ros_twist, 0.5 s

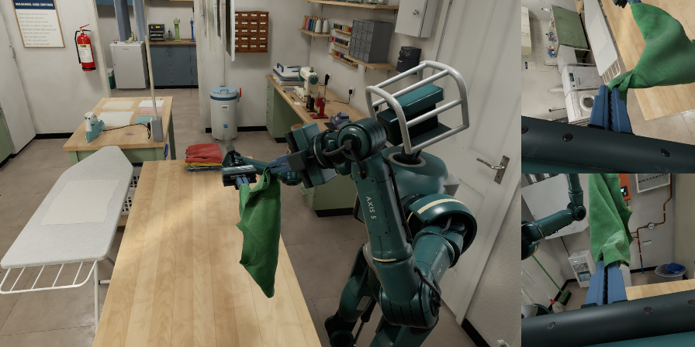R 485 -108 1239, -9 100 -1, 100 9 -1, 3. L 466 201 1469, 51 -68 -53, -32 42 -85, 3. Base. Camera 622 845 1790, -17 -87 -46, -98 18 2

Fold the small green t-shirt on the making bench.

right_twist: {linear: {x: -0.002, y: -0.044, z: 0.146}, angular: {x: -0.26, y: -0.03, z: -0.18}}
right_gripper: {position: 0.000}
left_twist: {linear: {x: -0.004, y: 0.088, z: -0.137}, angular: {x: -0.44, y: 0.28, z: 0.15}}
left_gripper: {position: 0.005}
cmd_vel: {linear: {x: 0.000, y: 0.000}, angular: {z: 0.000}}
